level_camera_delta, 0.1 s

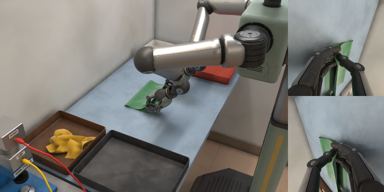R 139 897 1434, -61 72 33, 63 70 -34, 1, tips 0 -9 145, 23 -4 144, 0 9 148, -23 0 146. L 28 898 1225, -61 72 33, -64 -70 33, 0, tips 0 8 145, 23 3 144, 0 -10 147, -23 -1 146. Base. Camera 933, 0 56 83, 100 0 0

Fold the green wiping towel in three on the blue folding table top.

R502501500501500501499t500513494i500499500m500491497r500496498 L501500499501500502499t500490495i500502499m500509497r500503498 B500500500
